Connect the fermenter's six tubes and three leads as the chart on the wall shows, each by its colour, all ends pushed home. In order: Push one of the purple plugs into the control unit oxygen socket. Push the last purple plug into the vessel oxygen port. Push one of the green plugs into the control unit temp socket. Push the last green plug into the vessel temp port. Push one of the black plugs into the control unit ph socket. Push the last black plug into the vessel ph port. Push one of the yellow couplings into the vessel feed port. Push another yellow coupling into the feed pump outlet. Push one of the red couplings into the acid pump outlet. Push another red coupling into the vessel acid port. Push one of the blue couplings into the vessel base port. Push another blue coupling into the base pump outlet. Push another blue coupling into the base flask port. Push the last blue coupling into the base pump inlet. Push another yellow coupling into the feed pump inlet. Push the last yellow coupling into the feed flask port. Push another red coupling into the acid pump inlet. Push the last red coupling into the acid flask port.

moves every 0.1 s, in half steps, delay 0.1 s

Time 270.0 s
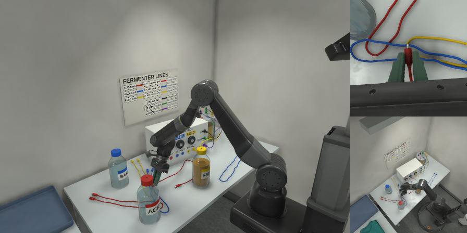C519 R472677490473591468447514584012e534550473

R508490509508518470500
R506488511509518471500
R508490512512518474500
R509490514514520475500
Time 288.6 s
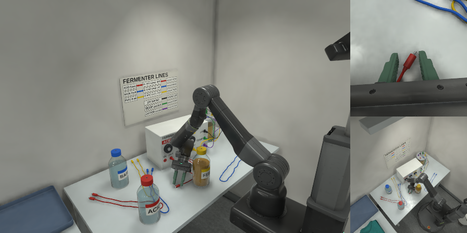C519 R503689501475574438407500538034e540562501

R501504498
R501502498
hold
hold
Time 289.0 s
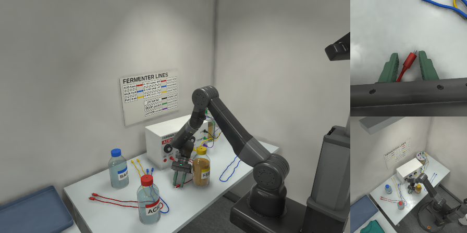C519 R503690501475574438407500538034e539562502

hold
hold
R500500500
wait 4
R500498500500502500466
hold
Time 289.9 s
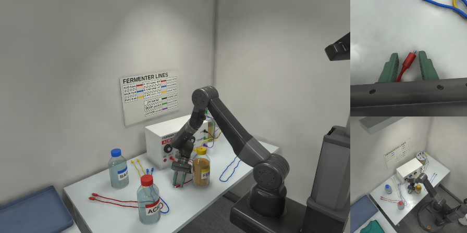C519 R502690501475574438408500538034e539562502

hold
hold
hold
hold
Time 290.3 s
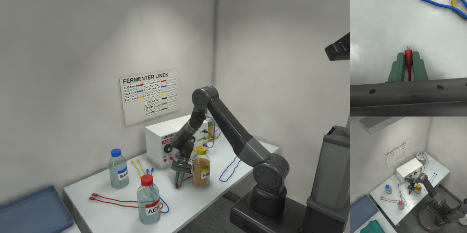C519 R502690501475574438408500538012e539562502

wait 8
R500492497
R497482497
R493468496
R491454495
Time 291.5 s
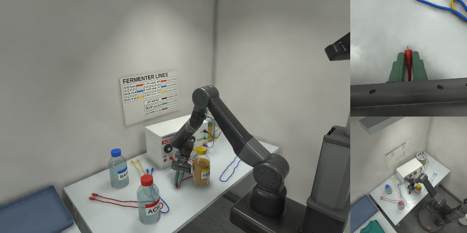C519 R502687501475574438408500538012e541560500

R490442494502498501500
R488432492503498500500
R489426498507498498500
R489422504511496496500
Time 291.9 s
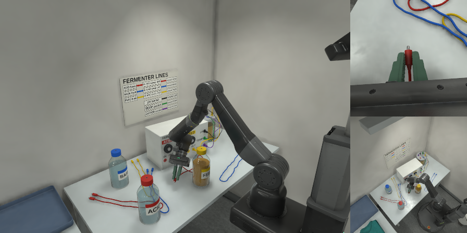C519 R499674500475576439407500538012e546550492

R489418512512494495500
R490416518515494495500
R487418523517490496500
R483422528518486495500
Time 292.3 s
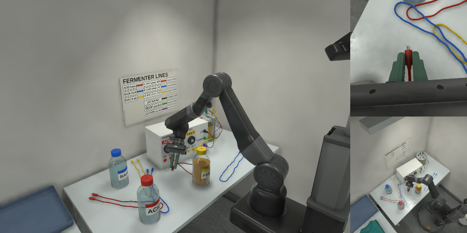C519 R496656503481583447406499533012e553541483

R480428535521484494500
R481432539522482496500
R486434541522480496500
R486434541522478496500
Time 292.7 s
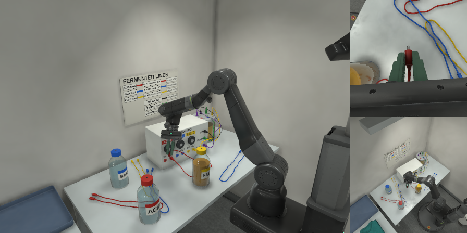C519 R492640511490591459402499521012e554538478

R486440541520480496500
R488450538517484496500
R492464527513488498500
R497478516508492499500
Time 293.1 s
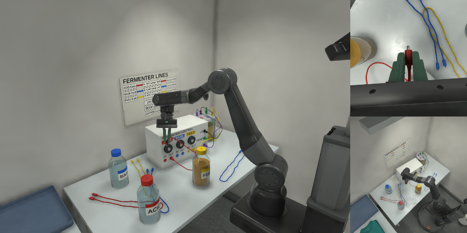C519 R489628520498596472400500507012e553538477

R500490506
hold
hold
hold
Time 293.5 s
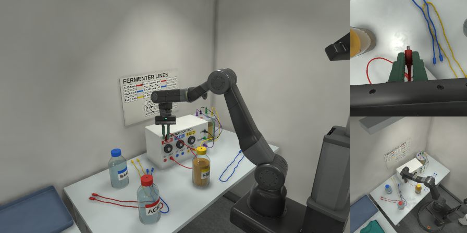C519 R488626522499597474400500504012e553538477

hold
hold
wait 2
B498497500
B494488500
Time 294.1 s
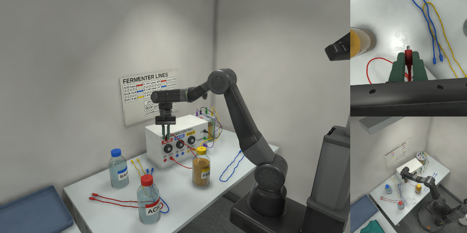C519 R489626522499597474400500504012e554538477

B489477500
B484466500
B480458500
B476451501
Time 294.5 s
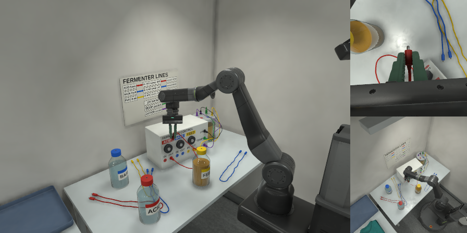C519 R504626526499597474400500504012e569538481

B474447501
B473444500
B473445500
B474447500
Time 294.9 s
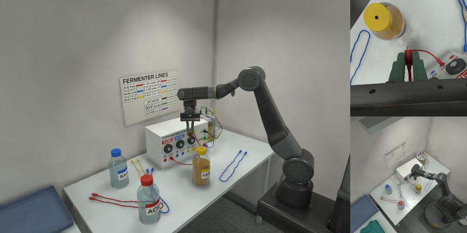C519 R529626534499597474400500504012e594538489

B477452500
B481459500
B485469501
B489479501
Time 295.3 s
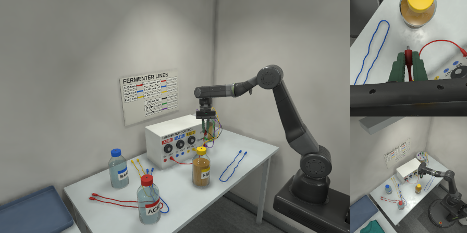C519 R549626540498596474400499504012e614539495

B495490500
hold
hold
hold
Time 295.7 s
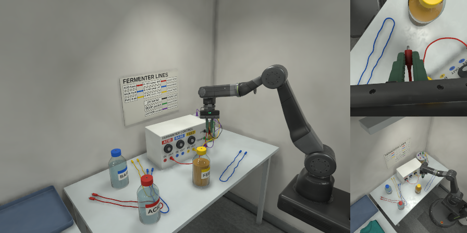C519 R551626540499597474400500504012e616539496

hold
R508496509504498501500
R513496525509496502500
R523496544516494503500
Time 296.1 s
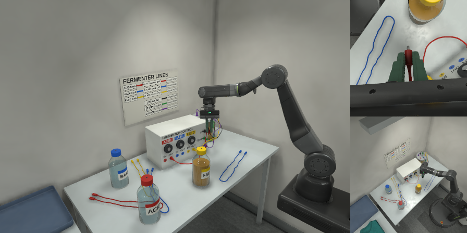C519 R552626543498597477400499502012e617538496

R530496563523492504500
R539494580527490505500
R545492591530488505500
R546492596533486508500
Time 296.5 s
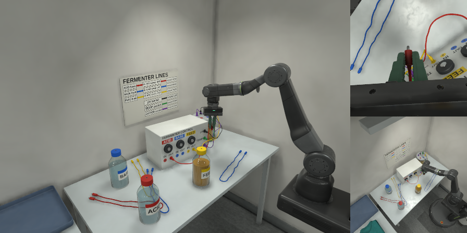C519 R560625560496600496400495494012e622536498

R544494598533486508500
R539492601534486506500
R532490603534486506500
R521486601534486506500
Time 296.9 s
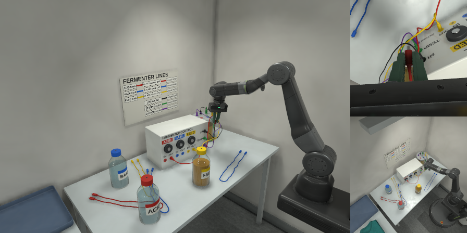C519 R568624582490598519402493482012e626536501

R509486599534486506500
R499488598533486508500
R495488600535488509500
R495488602535488509500
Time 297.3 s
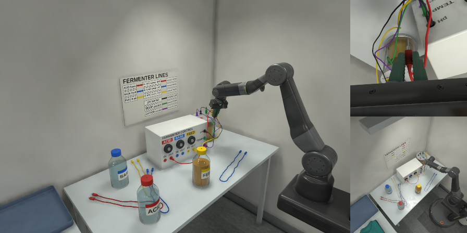C519 R569621605481589541405494470012e626538507

R495490602534486506500
R488492601532486506500
R478496595529488507500
R465504589526490507500
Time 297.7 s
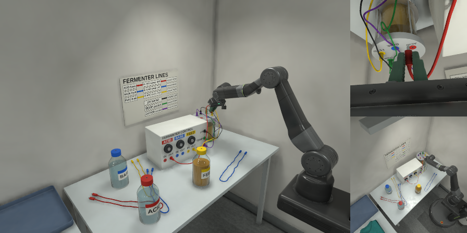C519 R566620627473577558409498460012e623545516

R454512582522492506500
R455520569516494503500
R461526556511496502500
R473526543507498504500
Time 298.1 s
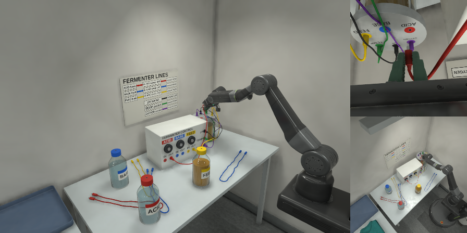C519 R556625643468569565411501455012e616556527

R484524531
R491516516502500501500
R495510506
hold
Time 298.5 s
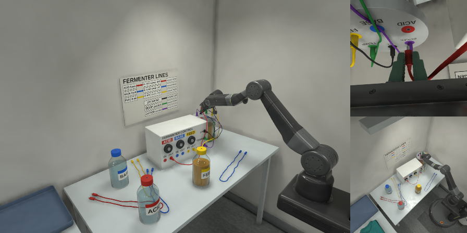C519 R554629648467567566411501454012e614562531

R500500500
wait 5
R500498497
hold
hold
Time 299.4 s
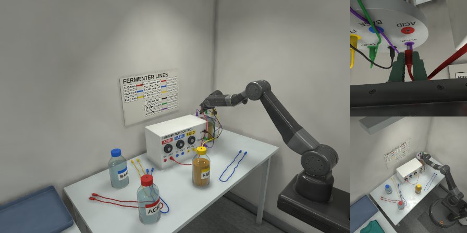C519 R553629648467567566411501454012e614562531

hold
R501506498
R500514500
R498518499
R498518499
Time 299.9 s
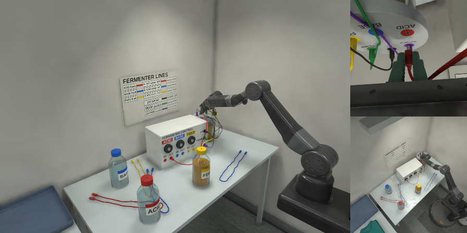C519 R553631648467567566411501455012e613563532

R500520497
R501518498
R500510500
hold
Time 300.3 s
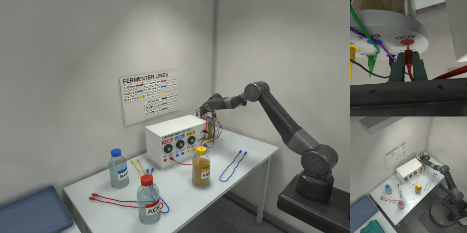C519 R553636648467567566411501454012e612564532

hold
hold
hold
R501502498
R503506497
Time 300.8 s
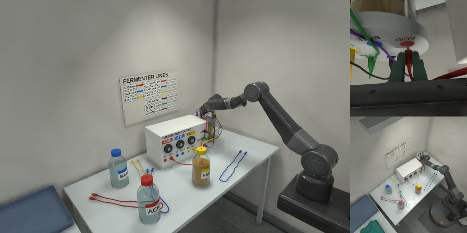C519 R553636648467567566411501454012e612564532

R503508497
R501508498
R501512498
R503512500
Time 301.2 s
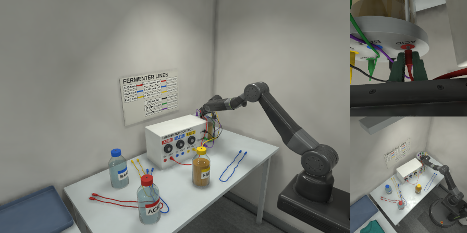C519 R553638648467567566411501455012e612565533

R502512501
hold
hold
R500514500
R500520500
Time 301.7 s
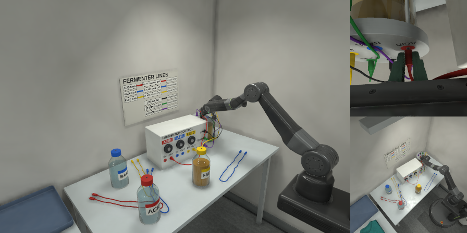C519 R553638648466567566411501454012e612565533

R500524500
R500526500
R500522500
hold
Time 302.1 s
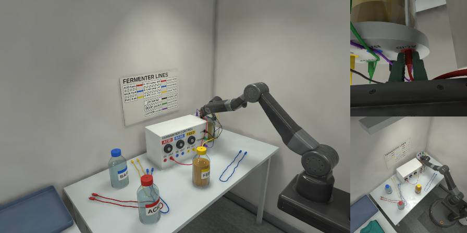C519 R553639648466566567411501455012e612566533

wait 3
R500526500
R501530498
hold
hold
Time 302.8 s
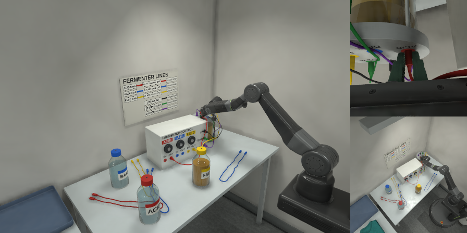C519 R553639648466565568411501454012e612565533

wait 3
R500520500
R501510498
R500500500
R500492500
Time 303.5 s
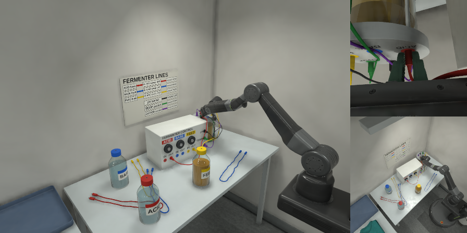C519 R553639648466566567411501454012e612565533

R500490500
hold
hold
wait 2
R500492500503500503515
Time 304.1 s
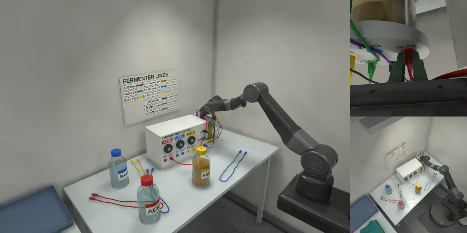C519 R553639648467568565411501455012e612565533

R500494500
R500496500
hold
hold
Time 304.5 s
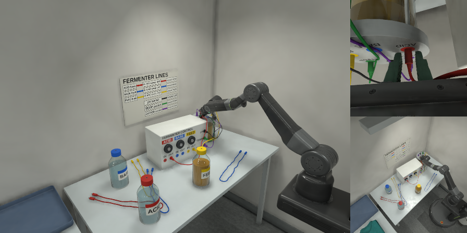C519 R553638648466567566411500455027e612565533

R501500498
hold
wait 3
R503494497
R504486493
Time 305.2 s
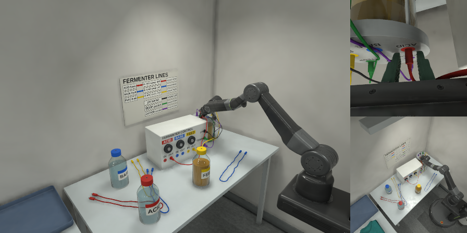C519 R553639648466567566411500455027e612565533

R508476485
R509468478
R510458474
R511452472
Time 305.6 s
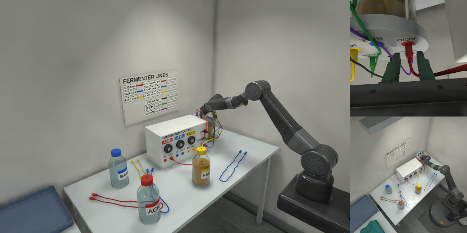C519 R555633645466567566411500455027e615559529

R512450474
R512450474
R510456477
R506460478
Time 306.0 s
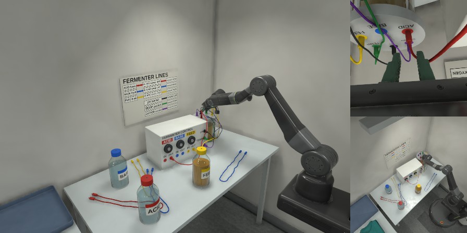C519 R557623640466567566411500455027e618552523

R506476484
R504484490
hold
hold
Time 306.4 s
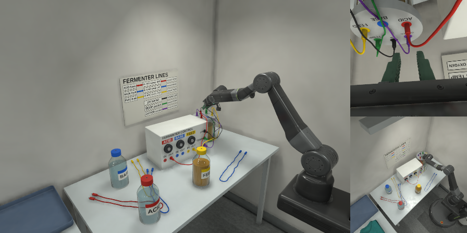C519 R558618637466567566411500455027e620550521

hold
R506506505498502499500
R512516513
R520532526498504499500
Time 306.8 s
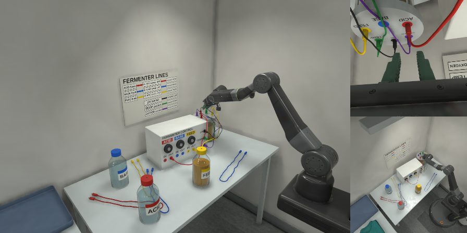C519 R559620639467568566411501455027e619551523

R528546535496508499500
R529554539494508498500
R528554535496506499500
R520548526498506499500
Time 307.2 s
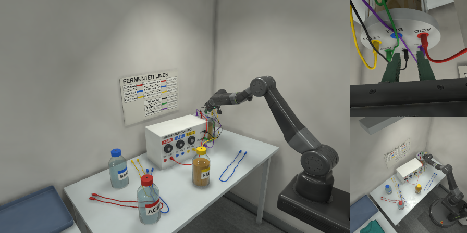C519 R565632647472570565408500460027e618558530

R514542515498504499500
R508532507
R505524504
R502514501
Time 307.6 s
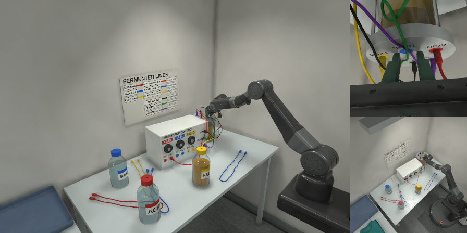C519 R567640650473571565408500462027e617562534

R501508498
R503504497
hold
hold
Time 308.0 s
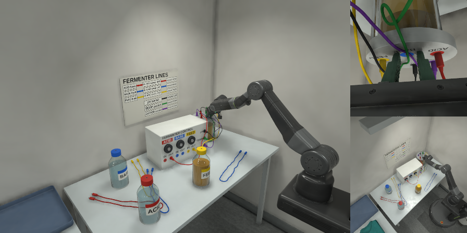C519 R567640650473571565408500462027e617562534

R500504497
R498504496
R494506492
R488508489
R483508485
R479508482
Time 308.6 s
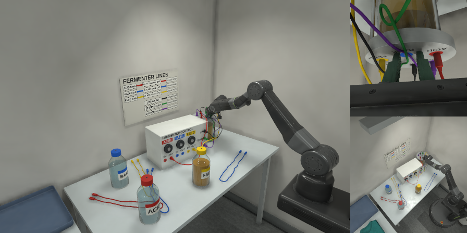C519 R566640649473570566407500462026e616563534

R479508479
R477508477
R479508479
R483510483
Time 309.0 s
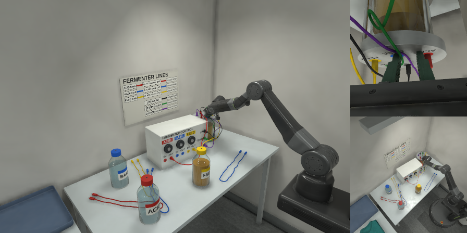C519 R561640646473570566407500462027e615562532

R489510485
R491510486
hold
hold
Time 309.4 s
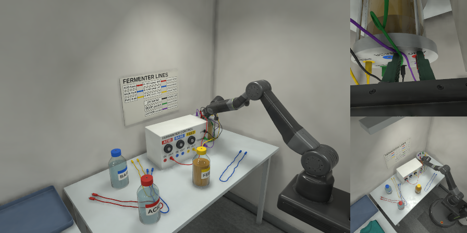C519 R559640644473570566408500462026e614562531

hold
hold
R501504496
R504496495
R508482494496500499500
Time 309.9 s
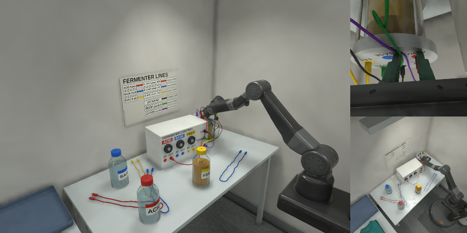C519 R560640644473571565408500462027e614562531

R512464492
R516446488
R520438483
R520434480
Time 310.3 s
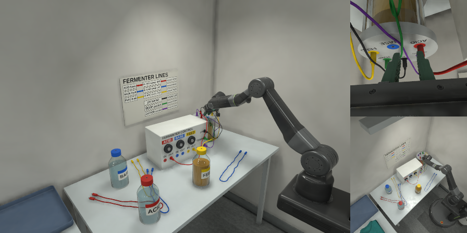C519 R563630642473572564408500462027e618556527

R517442480
R513458485
R509474489
hold
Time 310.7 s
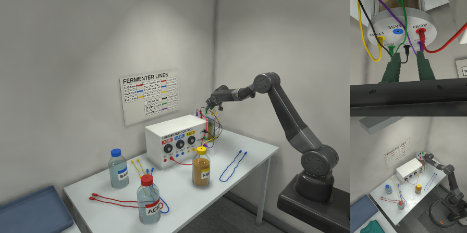C519 R566621639473572564408500462027e621550523

hold
R500498497
hold
hold
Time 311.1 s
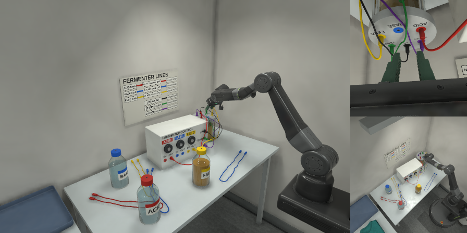C519 R566620639473572564408500462027e621550523

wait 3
R503500497499502502500
R504502495496506505500
R505504494496508507500
R507504492495512509500
